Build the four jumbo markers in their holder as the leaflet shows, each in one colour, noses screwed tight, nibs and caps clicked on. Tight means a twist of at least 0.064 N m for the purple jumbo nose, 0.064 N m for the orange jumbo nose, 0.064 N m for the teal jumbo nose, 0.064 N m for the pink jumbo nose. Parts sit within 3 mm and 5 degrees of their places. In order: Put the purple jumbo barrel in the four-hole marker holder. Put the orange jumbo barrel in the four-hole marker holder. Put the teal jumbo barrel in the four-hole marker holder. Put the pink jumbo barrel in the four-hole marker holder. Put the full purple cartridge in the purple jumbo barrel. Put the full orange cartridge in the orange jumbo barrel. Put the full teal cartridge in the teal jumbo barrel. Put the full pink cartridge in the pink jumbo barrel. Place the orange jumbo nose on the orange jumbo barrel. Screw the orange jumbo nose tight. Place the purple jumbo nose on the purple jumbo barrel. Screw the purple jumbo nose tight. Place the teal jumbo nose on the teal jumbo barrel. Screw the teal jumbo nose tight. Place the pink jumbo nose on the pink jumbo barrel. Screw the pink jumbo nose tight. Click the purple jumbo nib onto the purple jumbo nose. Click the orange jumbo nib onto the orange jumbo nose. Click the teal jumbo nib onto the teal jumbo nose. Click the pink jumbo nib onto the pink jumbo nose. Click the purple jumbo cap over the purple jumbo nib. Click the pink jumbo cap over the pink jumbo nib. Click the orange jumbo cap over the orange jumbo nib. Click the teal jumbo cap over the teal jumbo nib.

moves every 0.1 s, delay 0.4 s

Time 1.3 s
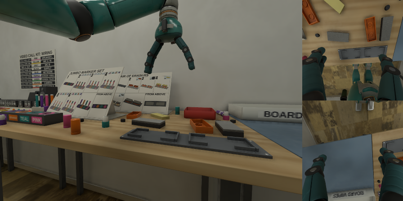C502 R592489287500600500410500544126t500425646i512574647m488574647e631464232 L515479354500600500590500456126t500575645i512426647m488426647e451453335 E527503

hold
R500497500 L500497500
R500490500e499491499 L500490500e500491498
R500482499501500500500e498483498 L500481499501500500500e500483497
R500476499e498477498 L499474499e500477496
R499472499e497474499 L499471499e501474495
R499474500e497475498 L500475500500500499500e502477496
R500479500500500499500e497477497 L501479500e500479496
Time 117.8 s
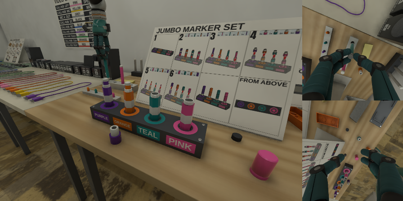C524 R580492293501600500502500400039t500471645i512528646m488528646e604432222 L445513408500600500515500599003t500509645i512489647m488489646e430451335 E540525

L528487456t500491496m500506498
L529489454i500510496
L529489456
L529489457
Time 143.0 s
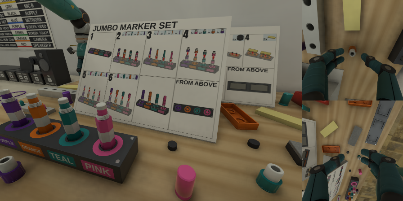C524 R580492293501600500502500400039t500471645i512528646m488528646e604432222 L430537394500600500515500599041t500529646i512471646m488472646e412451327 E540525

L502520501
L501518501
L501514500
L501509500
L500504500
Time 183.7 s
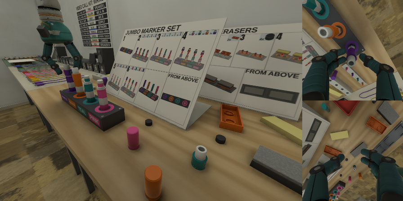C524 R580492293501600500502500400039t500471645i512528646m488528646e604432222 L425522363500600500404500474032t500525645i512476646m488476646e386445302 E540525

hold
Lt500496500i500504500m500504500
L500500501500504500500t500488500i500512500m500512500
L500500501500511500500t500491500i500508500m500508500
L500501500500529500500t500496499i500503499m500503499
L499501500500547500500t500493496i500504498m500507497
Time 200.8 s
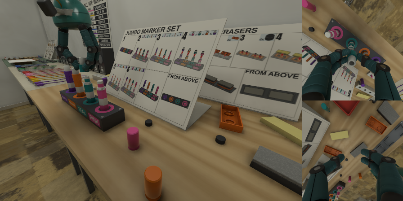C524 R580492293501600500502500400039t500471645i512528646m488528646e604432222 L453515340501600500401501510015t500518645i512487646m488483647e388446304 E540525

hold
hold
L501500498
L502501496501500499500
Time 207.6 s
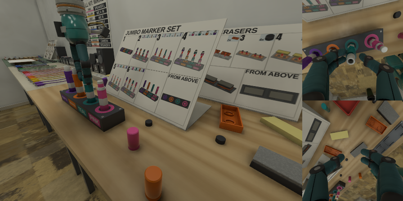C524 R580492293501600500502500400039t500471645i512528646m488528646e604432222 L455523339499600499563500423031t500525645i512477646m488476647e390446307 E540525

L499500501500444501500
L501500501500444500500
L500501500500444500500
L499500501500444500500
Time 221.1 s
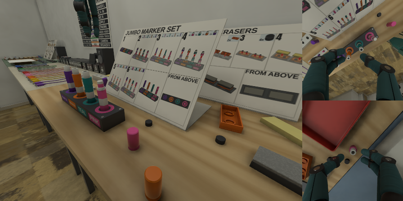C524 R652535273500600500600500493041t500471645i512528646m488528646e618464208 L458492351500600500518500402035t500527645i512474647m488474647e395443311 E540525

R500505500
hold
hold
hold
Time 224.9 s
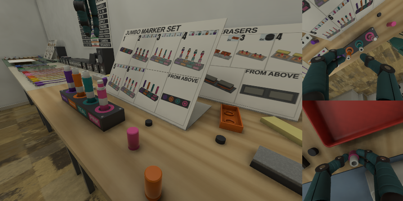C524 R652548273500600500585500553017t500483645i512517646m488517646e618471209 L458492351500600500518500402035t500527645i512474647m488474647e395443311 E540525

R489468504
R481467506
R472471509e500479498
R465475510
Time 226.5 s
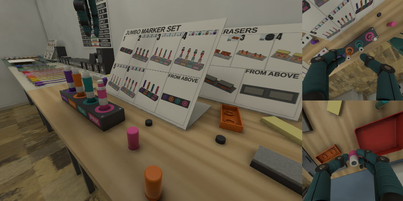C524 R619520283500600500585500553016t500483645i512516646m488517646e617454208 L458492351500600500518500402035t500527645i512474647m488474647e395443311 E540525

B498505500
B495511500
R499499501 B493516500
B490521500
B488526500
B487529500
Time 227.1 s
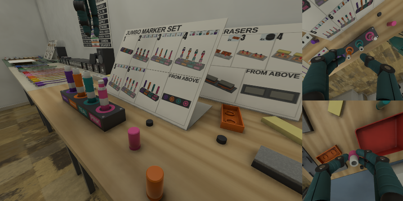C524 R619520283500600500585500553016t500483645i512516646m488517646e617454209 L458492351500600500518500402035t500527645i512474647m488474647e395443311 E540525

B486532501
B484534501
B484535500
B484536500
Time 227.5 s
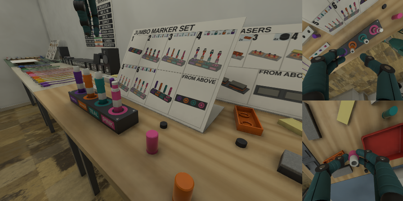C524 R619520283500600500585500553016t500483645i512516646m488517646e619454208 L458492351500600500518500402035t500527645i512474647m488474647e396443311 E540525

B484535500
B484534500
B486531500
B487528500
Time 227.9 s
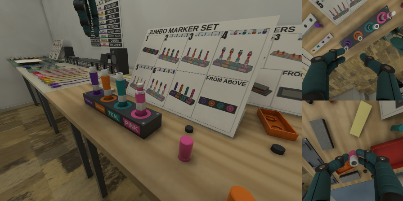C524 R619520283500600500585500553016t500483645i512516646m488517646e619454208 L458492351500600500518500402035t500527645i512474647m488474647e397443311 E540525

B489524500
B491520500
B493515500
B496509500
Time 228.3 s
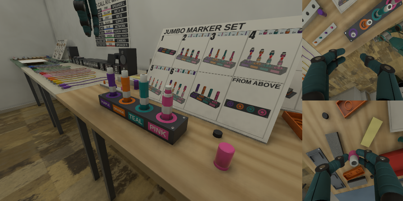C524 R619520283500600500585500553016t500483645i512516646m488517646e619454208 L458492351500600500518500402035t500527645i512474647m488474647e397443311 E540525

hold
hold
hold
hold
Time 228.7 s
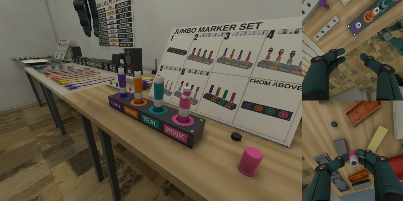C524 R619520283500600500585500553016t500483645i512516646m488517646e618454208 L458492351500600500518500402035t500527645i512474647m488474647e396443311 E540525

hold
hold
hold
R488498505500495500500
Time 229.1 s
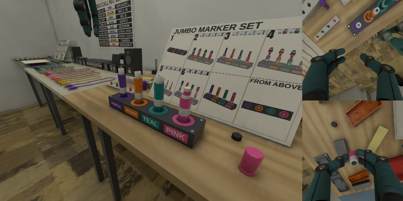C524 R619520283500600500585500553016t500483645i512516646m488517646e617454209 L458492351500600500518500402035t500527645i512474647m488474647e395443311 E540525

R474495510500490500500
R462493513500486500500
R455492514500483500500
R452492514500481500500
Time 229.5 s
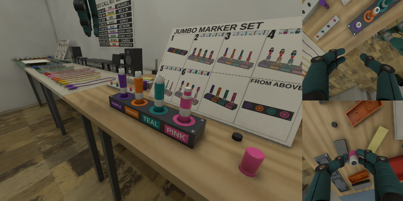C524 R619520283500600500584500554016t500483645i512516646m488517646e617454209 L458492351500600500518500402035t500527645i512474647m488474647e395443311 E540525

R451494513500481500500
R451494513500481500500
R451493514500482501500e485494525
R452494515500482501500
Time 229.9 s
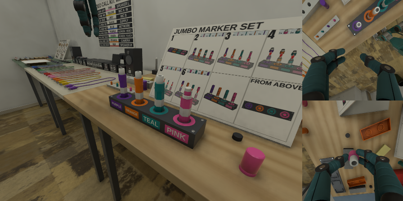C524 R601517289500600500570499572016t500483645i512516646m488517646e615453214 L458492351500600500518500402035t500527645i512474647m488474647e395443311 E540525

R453495515500481500500
R453495515500481500500t500507498
R453493515500482501500
R452495514500482501500
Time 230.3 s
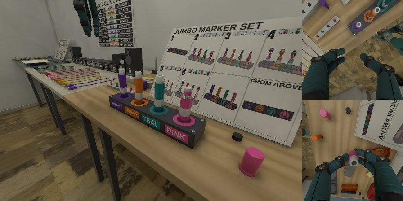C524 R580514295500600500547500588016t500483645i512516646m488517646e609451224 L458492351500600500518500402035t500527645i512474647m488474647e395443311 E540525

R451496514500481500500
R451496515500481500500
R451498515501482500500e466497526
R450500516501482500500
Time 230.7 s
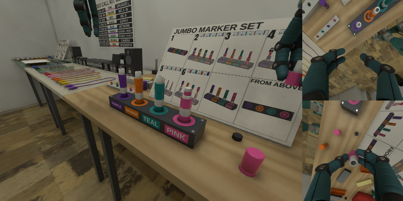C524 R559512301500600500520500598017t500483645i512516646m488517646e600450236 L458492351500600500518500402035t500527645i512474647m488474647e395443311 E540525

R451501517500482500500
R461504514500486500500
R474506509501490501500
R487508504501494501500t500508497i500495498
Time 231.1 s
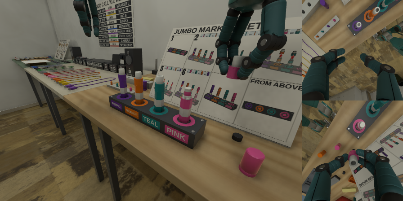C524 R537511308500600500491500600017t500482645i512516646m488517646e586450248 L458492351500600500518500402035t500527645i512474647m488474647e395443311 E540525

R496509501
R499508500500499500500
R500506500
hold
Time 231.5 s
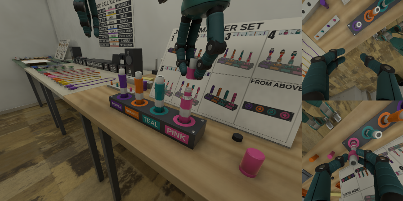C524 R522513313500600500472500596017t500483645i512516646m488517646e572452256 L458492351500600500518500402035t500527645i512474647m488474647e395443311 E540525

hold
hold
hold
hold
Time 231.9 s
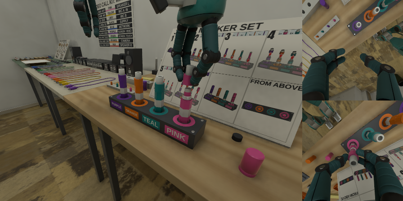C524 R521516313500600500470500595017t500483645i512516646m488517646e571454257 L458492351500600500518500402035t500527645i512474647m488474647e395443311 E540525

R500501500
R500502501
R500503501
R500504500501500500500
R500505500
R501505500
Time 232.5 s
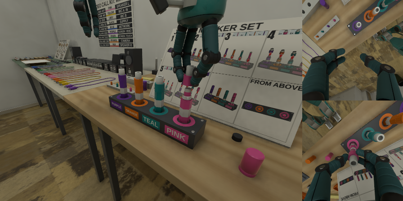C524 R521516313500600500470500596017t500483645i512516646m488517646e571454257 L458492351500600500518500402035t500527645i512474647m488474647e395443311 E540525

R500505500
R500504500
R500504500
R500505500
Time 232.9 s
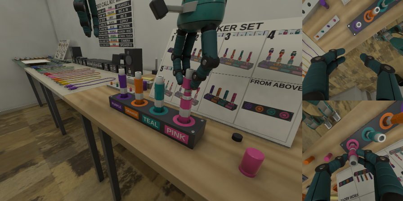C524 R521518313500600501470499596017t500483645i512516646m488517646e572455257 L458492351500600500518500402035t500527645i512474647m488474647e395443311 E540525

R500506500
R500505500
R500505500
R500505500
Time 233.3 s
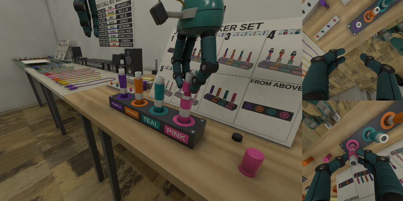C524 R522520313500600501470499596017t500483645i512516646m488517646e572456257 L458492351500600500518500402035t500527645i512474647m488474647e395443311 E540525

R500504500
hold
Rt500510497m500491497
R500500500t500511496i500494498m500490497
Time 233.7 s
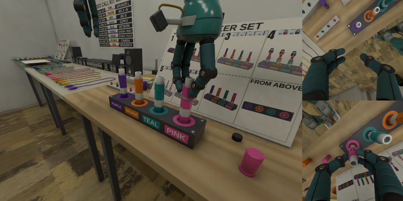C524 R522522313500600501470499596017t500483645i512516646m488517646e572457257 L458492351500600500518500402035t500527645i512474647m488474647e395443311 E540525

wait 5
R501501500500512500500t500509497i500495499m500491497
R501501500500525500500t500510497
R500501501500539500500t500510496i500494498
R500501501500551500500t500512495i500492497m500489496
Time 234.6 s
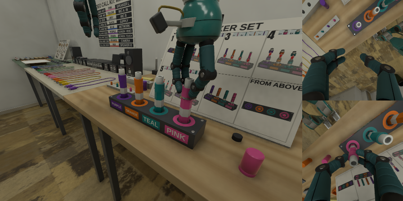C524 R521523313500600501470499596016t500483645i512516646m488517646e572457257 L458492351500600500518500402035t500527645i512474647m488474647e395443311 E540525

R499501500500556500500t500513495i500491497m500488496
R499501500500557500500t500514494
R499501500500557500500m500487495
R499501501500558500500
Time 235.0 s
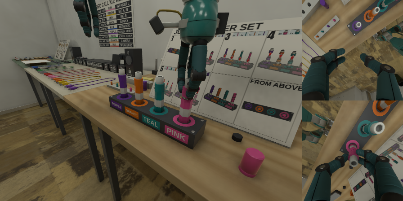C524 R522523313500600501515499599016t500483645i512516646m488517646e572457257 L458492351500600500518500402035t500527645i512474647m488474647e395443311 E540525

R500500501500558500500e495492501
R500500500500557500500
R500501500500557500500
R500500501500557500500
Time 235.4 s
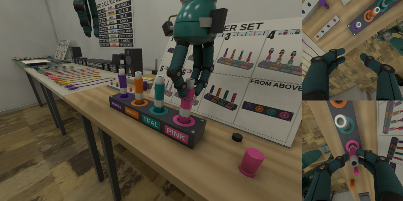C524 R521523313501600501585499552016t500484645i512516646m488517646e571455258 L458492351500600500518500402035t500527645i512474647m488474647e395443311 E540525

R501501501500557500500
R501501500500557500500
R501501500500557500500
R501501500500558500500
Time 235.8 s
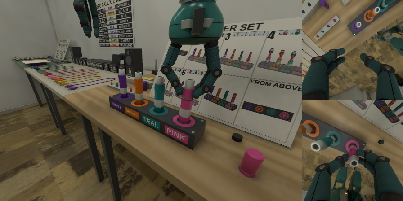C524 R521523313501600500595499469016t500484645i512516646m488517646e569452258 L458492351500600500518500402035t500527645i512474647m488474647e395443311 E540525

R501501500500558500500e497490499
R501501500500557500500
R501501500500557500500
R501500500500557500500
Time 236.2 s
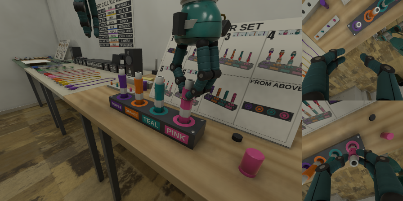C524 R521523314500600499538499408016t500484645i512516646m488517646e568450258 L458492351500600500518500402035t500527645i512474647m488474647e395443311 E540525

R501500500500557500500
R500501499500558500500
R500501499500557500500
R500500500500557500500
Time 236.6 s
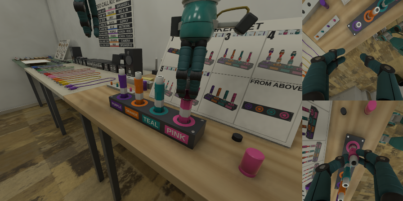C524 R522523314499600499454499411016t500484645i512516646m488517646e567446257 L458492351500600500518500402035t500527645i512474647m488474647e395443311 E540525

R500500499500557500500
R500501499500554500500
R500500500500534500500
R500500500
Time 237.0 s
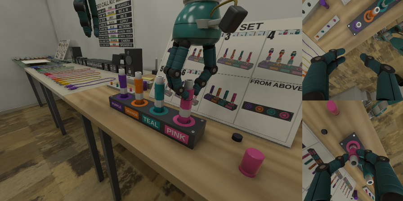C524 R522523313499600500403499478016t500484645i512516646m488517646e565442257 L458492351500600500518500402035t500527645i512474647m488474647e395443311 E540525

hold
hold
R500500500500497500500t500507498i500495499m500493498
R500500500500491500500t500501500i500499500m500499500
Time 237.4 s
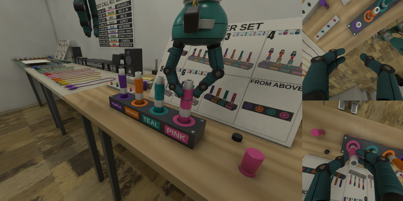C524 R522523313499600501408499539016t500484645i512516646m488517646e563438256 L458492351500600500518500402035t500527645i512474647m488474647e395443311 E540525

R500500500500473500500t500499500i500501500m500501500
R500501500500455500500t500498500i500503500m500503500
R500501500500447499500t500497500i500504500m500504500
R499501501500445499500t500494500i500505500m500505500
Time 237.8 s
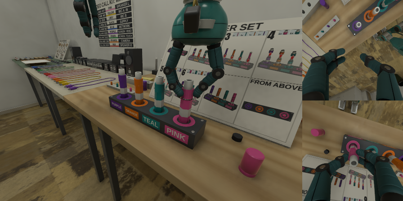C524 R522523313499600501406499535017t500483645i512516646m488517646e563438256 L458492351500600500518500402035t500527645i512474647m488474647e395443311 E540525

R499500501500445500500i500504500m500505500e502508502
R499500501500445500500i500503500m500503500
R500500501500445500500m500501500
R499501501500445500500
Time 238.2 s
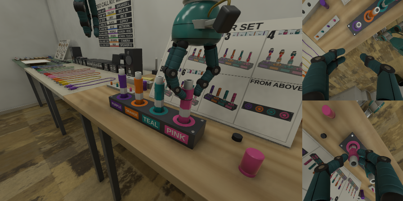C524 R522523313500600500405500470023t500480646i512520646m488520646e565442257 L458492351500600500518500402035t500527645i512474647m488474647e395443311 E540525

R499501501500445500500
R499500500500445500500
R499500500500445500500
R499500500501445500500
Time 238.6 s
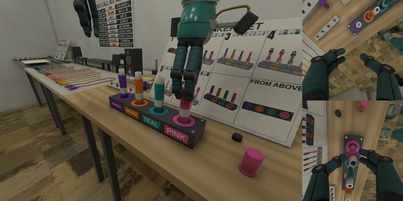C524 R521523314500600499458499409031t500475646i512523646m488524647e567446257 L458492351500600500518500402035t500527645i512474647m488474647e395443311 E540525

R499501499500445500500
R499500499500445500500
R499500499500445501500
R500500499500445501500
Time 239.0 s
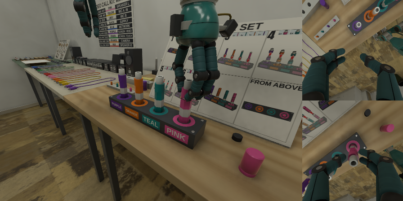C524 R521523314500600499540499408031t500475646i512523646m488524647e568450258 L458492351500600500518500402035t500527645i512474647m488474647e395443311 E540525

R501500500500445500500
R500500499500445500500e501503500
R500500499500445500500
R500500500500445500500
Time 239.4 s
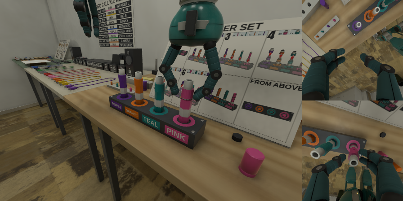C524 R520523313500600499595500468031t500475646i512523646m488524647e569453258 L458492351500600500518500402035t500527645i512474647m488474647e395443311 E540525

R500500500500445500500
R501500500500445500500
R502500499500445500500
R501500500500445501500
